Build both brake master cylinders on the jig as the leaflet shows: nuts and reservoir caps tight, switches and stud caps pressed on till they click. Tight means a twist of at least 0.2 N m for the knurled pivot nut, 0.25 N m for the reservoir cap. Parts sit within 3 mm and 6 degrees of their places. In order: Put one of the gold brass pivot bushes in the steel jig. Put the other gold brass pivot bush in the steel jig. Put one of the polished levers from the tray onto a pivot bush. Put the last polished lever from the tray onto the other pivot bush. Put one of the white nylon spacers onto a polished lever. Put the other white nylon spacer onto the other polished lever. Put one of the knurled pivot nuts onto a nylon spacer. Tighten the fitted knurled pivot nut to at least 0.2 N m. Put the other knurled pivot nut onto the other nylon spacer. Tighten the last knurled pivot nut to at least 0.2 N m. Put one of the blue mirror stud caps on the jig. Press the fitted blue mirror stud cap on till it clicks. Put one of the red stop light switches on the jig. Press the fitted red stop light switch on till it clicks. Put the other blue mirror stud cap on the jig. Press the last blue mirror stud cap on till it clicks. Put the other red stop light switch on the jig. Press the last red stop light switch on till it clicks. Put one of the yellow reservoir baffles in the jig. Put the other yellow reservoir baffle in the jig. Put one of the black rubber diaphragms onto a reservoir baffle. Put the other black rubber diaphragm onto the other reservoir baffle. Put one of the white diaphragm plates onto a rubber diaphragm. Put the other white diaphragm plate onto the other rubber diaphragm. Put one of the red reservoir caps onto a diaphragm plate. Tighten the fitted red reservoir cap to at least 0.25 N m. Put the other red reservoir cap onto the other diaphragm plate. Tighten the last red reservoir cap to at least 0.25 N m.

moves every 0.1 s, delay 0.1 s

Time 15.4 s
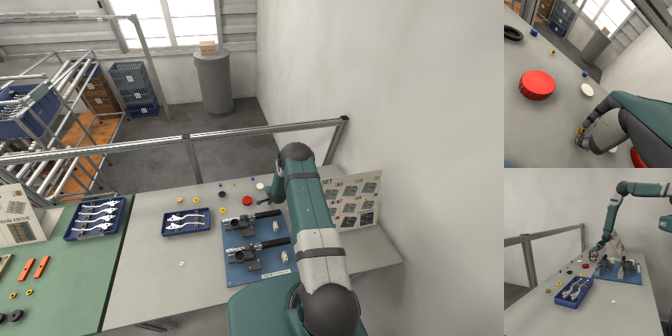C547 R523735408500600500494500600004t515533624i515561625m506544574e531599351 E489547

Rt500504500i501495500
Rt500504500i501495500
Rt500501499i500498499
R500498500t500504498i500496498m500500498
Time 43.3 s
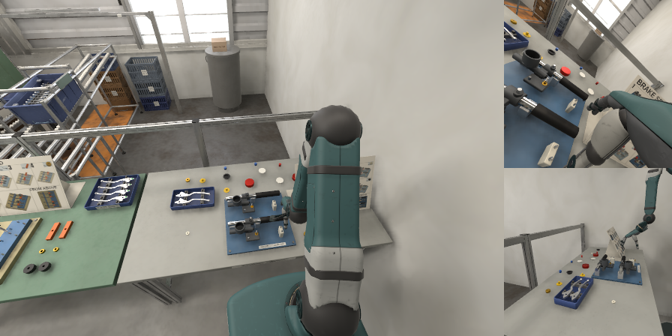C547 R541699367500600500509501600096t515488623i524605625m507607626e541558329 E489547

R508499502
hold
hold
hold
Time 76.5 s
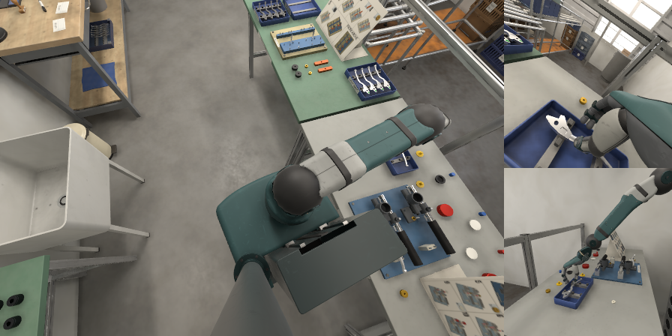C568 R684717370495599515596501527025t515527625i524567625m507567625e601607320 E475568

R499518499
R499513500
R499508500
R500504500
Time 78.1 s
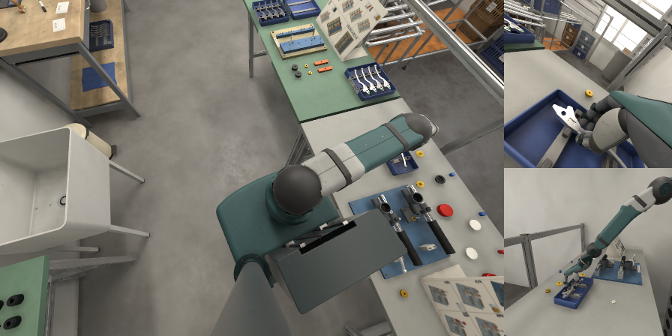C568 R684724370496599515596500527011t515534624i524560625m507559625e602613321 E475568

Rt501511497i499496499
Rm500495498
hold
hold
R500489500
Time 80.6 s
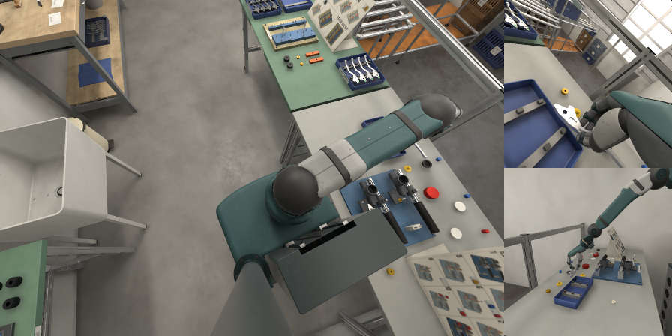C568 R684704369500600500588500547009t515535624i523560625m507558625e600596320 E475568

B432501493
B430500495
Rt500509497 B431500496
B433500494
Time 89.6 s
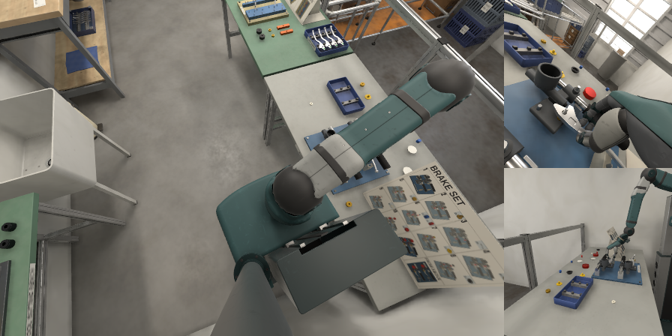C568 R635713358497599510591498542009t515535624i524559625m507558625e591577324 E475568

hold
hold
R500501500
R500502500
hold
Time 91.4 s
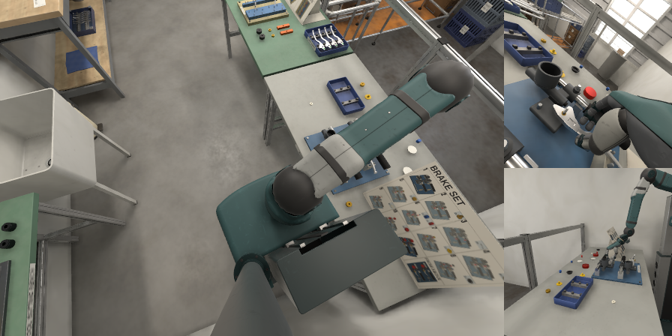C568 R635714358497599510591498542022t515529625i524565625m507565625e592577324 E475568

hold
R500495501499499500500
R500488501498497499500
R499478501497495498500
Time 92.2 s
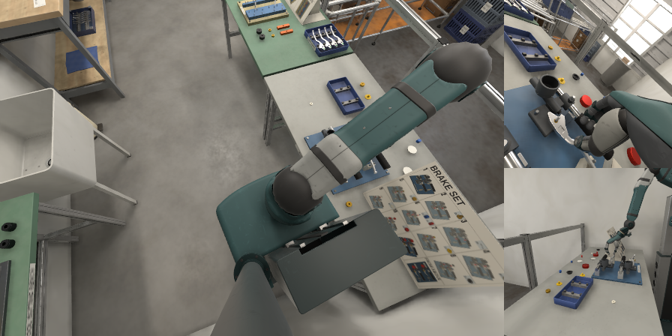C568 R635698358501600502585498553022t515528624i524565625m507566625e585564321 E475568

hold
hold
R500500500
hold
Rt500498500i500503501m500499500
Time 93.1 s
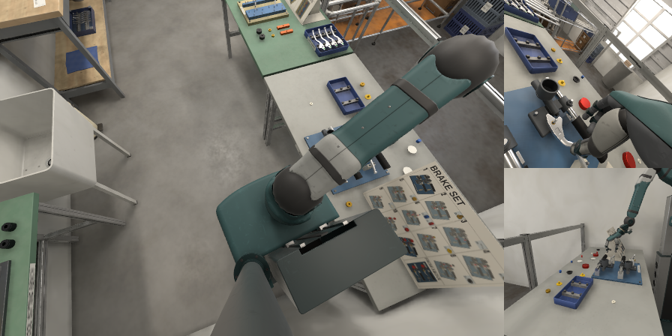C568 R634696358501600501584498555046t515506627i520591627m505545600e584563320 E475568

Ri495515496m501499476
Rm501500489
Rm501500494
Rm500500497
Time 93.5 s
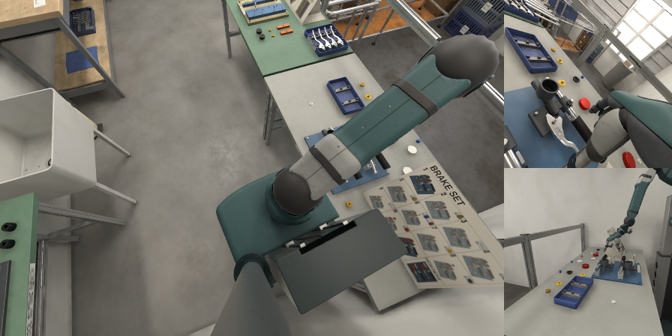C568 R634696358501600501584498555069t515488623i516601625m506544575e584563320 E475568

hold
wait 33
R499499502500499500500t500502501i499500500
R495498511500497499500t500515501i499489500
R490496522501495499500t500516500i500489500
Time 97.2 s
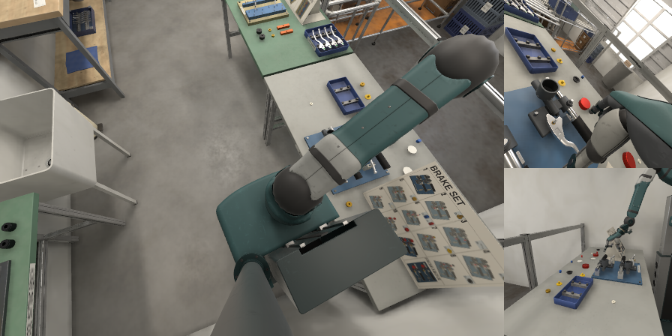C568 R634696360502600501583498556064t515492624i515598626m506544574e584563321 E475568

R484494533501492499500t500511500i500490496
R479494541500490499500t500507496i500490487
R477497545500490500500t501510489i501489483
R476500546500490501500t501511484i502490487
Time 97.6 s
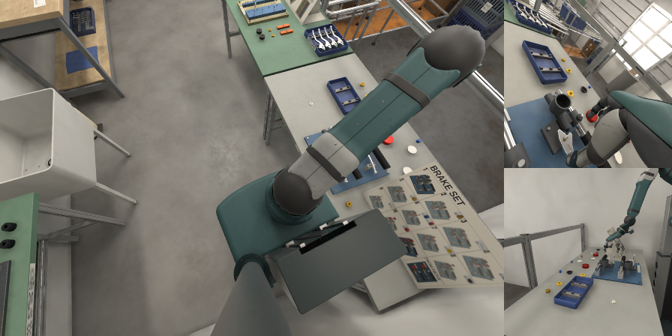C568 R627694373503600502576497565042t515506622i515582617m506544574e578563328 E475568

R475503547500490501500t500509486i501491494
R475505547499490501500t501510492i501492498
R475507546498490502500t500509497
R475509546498491502500t500501499i501497499m500500499
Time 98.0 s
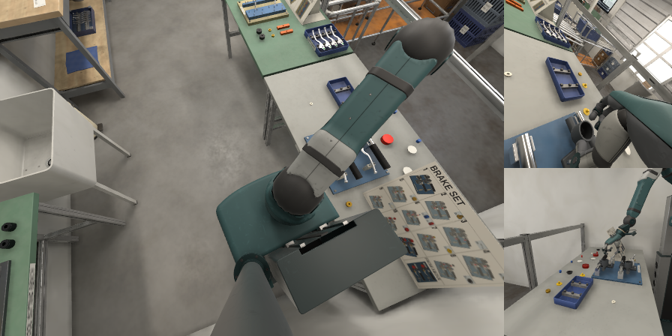C568 R618696392501600500565499576023t517520607i517571608m506544574e573567337 E475568

R474512544499491502500t500499500i500499500m501500500
R473514541499492501500t501501500
R472515541500492501500
R472517541500492500500t500501500i500499500
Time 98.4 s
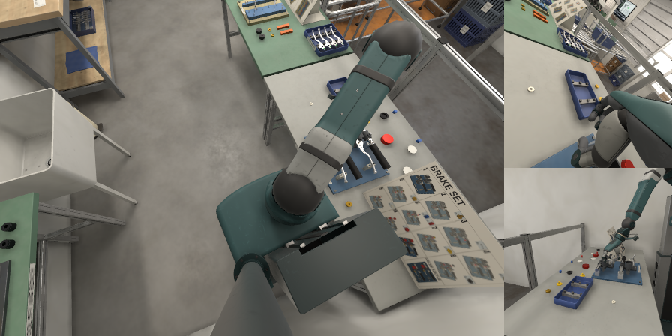C568 R606702412499600498554503584019t517523607i517569607m507544574e568575346 E475568

R474519541500492500500t499502499i500497499m499500499
R475521540501492499500t500501500i500501500m499500500
R475521539502493499500t500501500
R475520537502494499500i500502501
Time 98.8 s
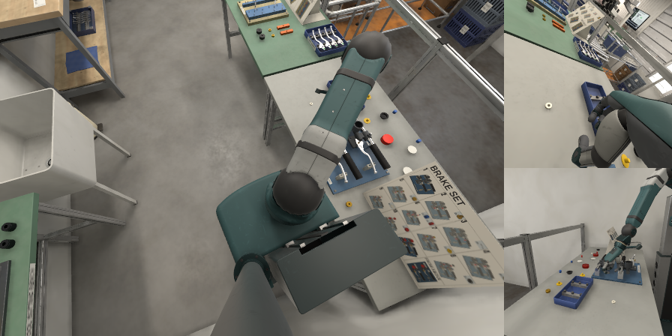C568 R595711429499600498544502590017t517524606i517569607m506544574e562587354 E475568

R477518533502494499500
R480517527502495499500
R486515518
R493513510501499500500
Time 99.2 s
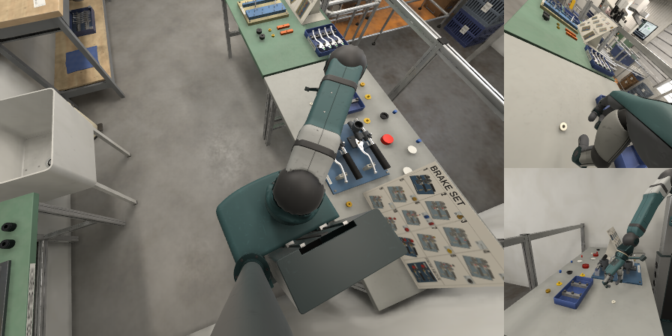C568 R588717440500600499538501593018t517524606i517570608m506544574e558598359 E475568

R497509504
R498506502
hold
R499502500
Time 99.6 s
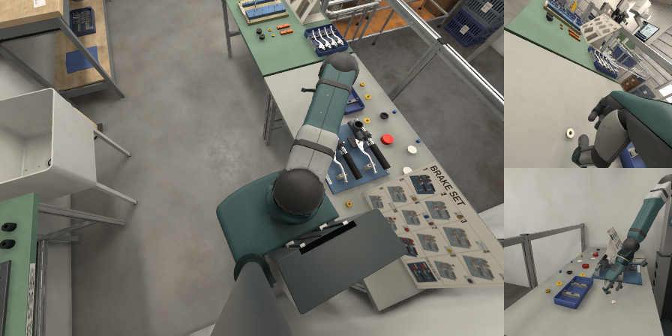C568 R586721441500600500537500593018t517524606i517570608m506544574e558602360 E475568

hold
R500500500500500500500
hold
hold
R498511502
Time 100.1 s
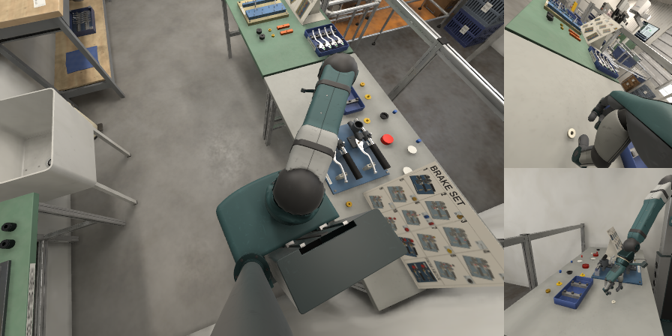C568 R586721442500600500537500593018t517524606i517570608m506544574e558602360 E475568

R497521504500499500500
R498524504
R500520502
R500515500
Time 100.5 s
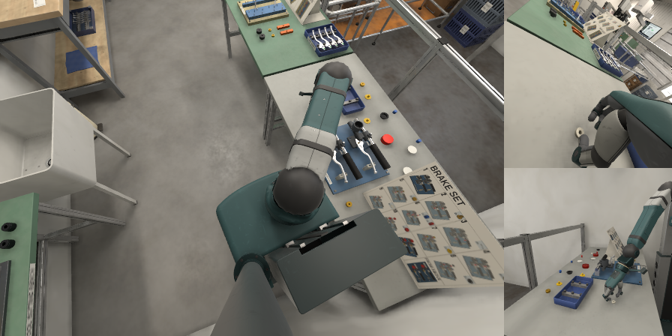C568 R586731443500600500536500593018t517524606i517570608m506544574e557611361 E475568

R500510500
R500506500
R500503500
hold
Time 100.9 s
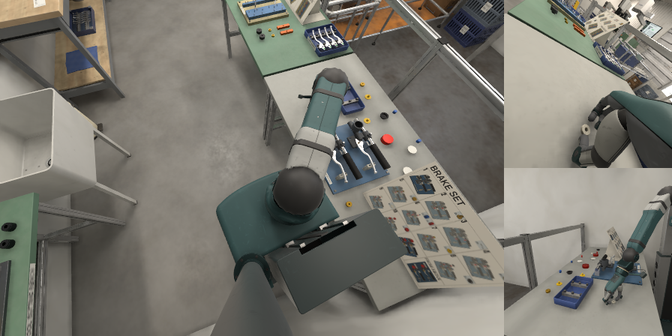C568 R586733443500600500536500593018t517524606i517570608m506544574e557614361 E475568

R500501500
hold
hold
hold
R499499498
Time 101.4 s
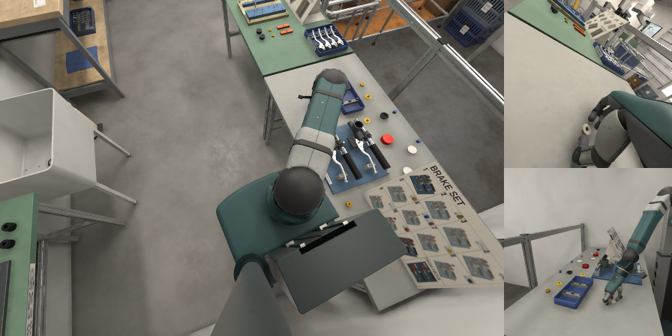C568 R586733443500600500536500593018t517524606i517570608m506544574e557614361 E475568

R498498496
hold
hold
R500501501
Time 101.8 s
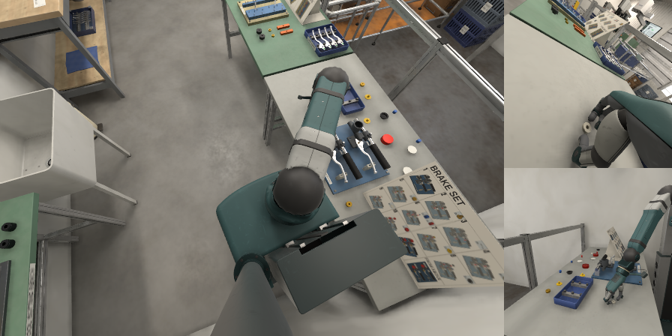C568 R585733442500600500536500593018t517524606i517570608m506544574e557613361 E475568

hold
hold
hold
Rt500505500i500495500
hold
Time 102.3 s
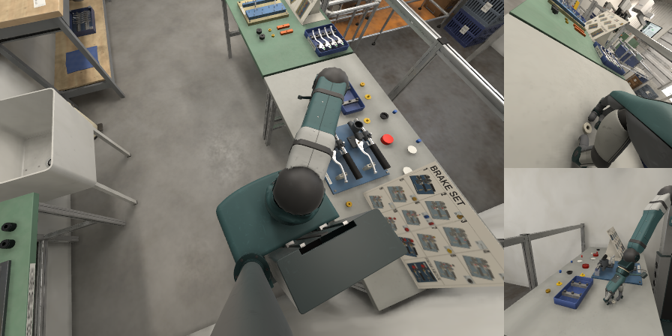C568 R585733442500600500536500593016t517525606i517569608m506544574e557614361 E475568

Ri500495500
Rt501502500i501495500
Ri501495500
Rt501502500i501495500
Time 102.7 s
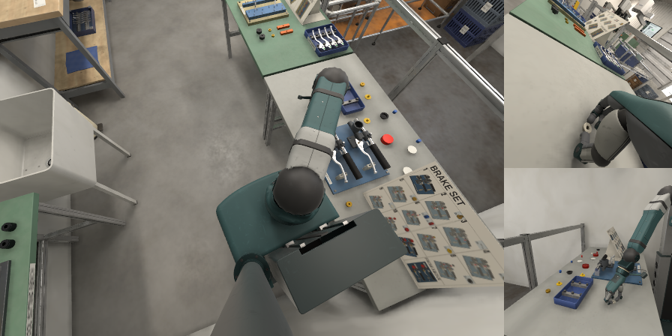C568 R585733442500600500536500593009t518529607i518563608m506544574e557614361 E475568

Rt500503500i500495500
Rt499503500i500495500
Rt500499499i500499499
R500501500t500501498i501497497m500500499
R500502500t501503498m500500497
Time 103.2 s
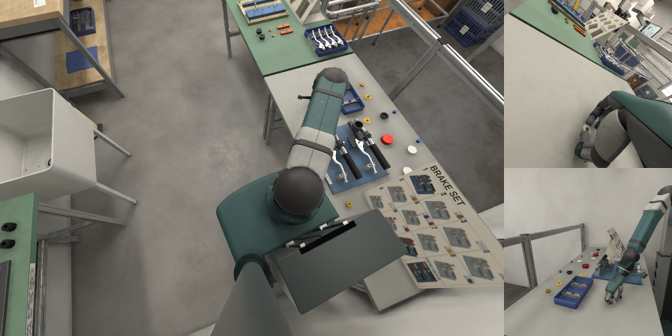C568 R585733442500600500536500593006t517530606i518559608m506544574e557614361 E475568

Ri500497499
Rt500503499m500500497
R500502499m500500497
Ri501495498m500500497
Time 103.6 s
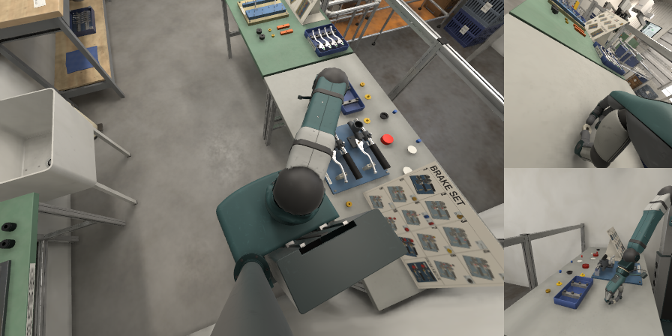C568 R585733442500600500536500593005t518532606i518560608m506544569e557614361 E475568

hold
R500501500m500500497
hold
hold
R500490498m500501498
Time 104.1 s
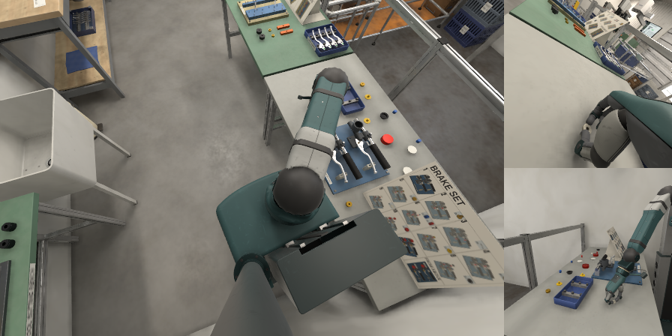C568 R585733442500600500536500593005t518532606i518560608m506544566e557614361 E475568

R502478495500501500500
R508469482501503500500
R514468467500504500500
R518467460500505500500
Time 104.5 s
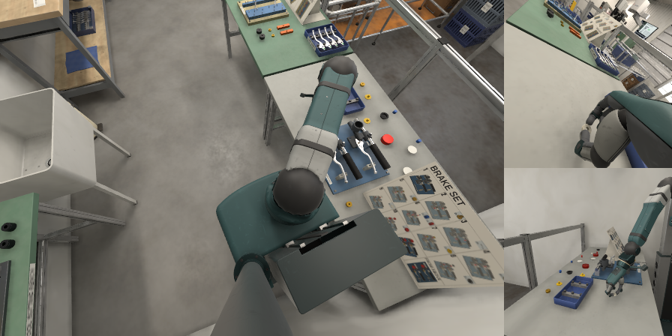C568 R588722435500600501540499592006t518532607i518560608m506545564e559599359 E475568

R519467459499506500500
R520468459499507501500
R522468459499507501500
R525469459499507500500
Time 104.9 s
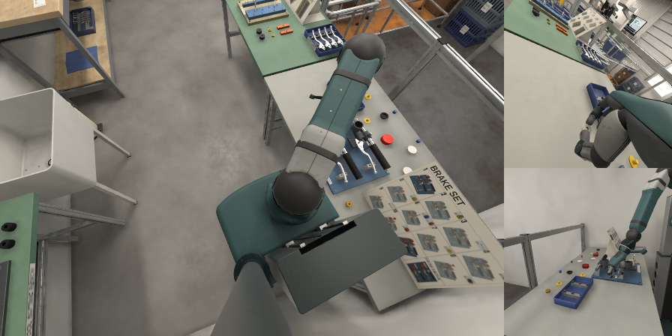C568 R596708418500600501548499587006t518532607i518560608m506545564e564580351 E475568

R527470459498508500500
R530473460498509501500
R532476459499509501500
R535480458499510500500
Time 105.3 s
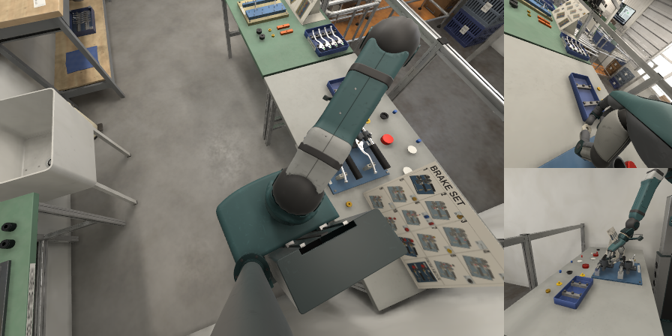C568 R609696399500600500560500580006t518532607i518560608m506545564e569567340 E475568

R537484457499510500500
R536491456499511500500
R533497455499511500500
R530507455500511500500
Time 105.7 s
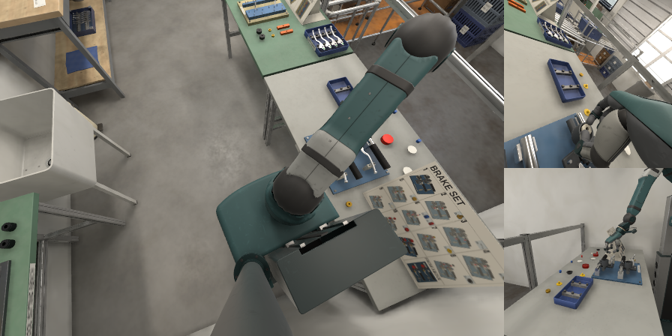C568 R623693381499600500572501569006t518532607i518560608m506545564e575562331 E475568

R527516458500510500500
R519525468500507499500
R511529480500504499500
R505527491
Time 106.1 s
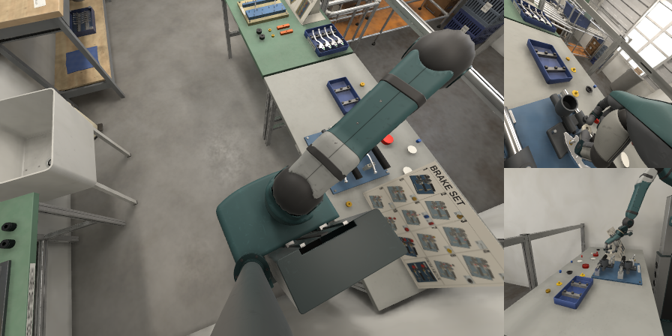C568 R630703369500600500578500562006t518532607i518560608m506545564e583568327 E475568

R502522497
R502514499
R501507499
R500504499
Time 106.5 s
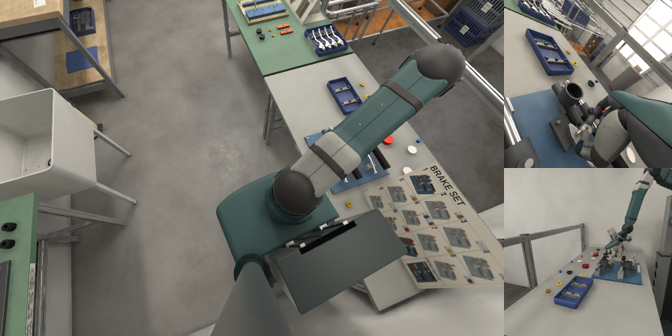C568 R630708369500600500578500562006t518532607i518560608m506545564e586573329 E475568

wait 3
R500500500
hold
hold
R501501501
R501502501
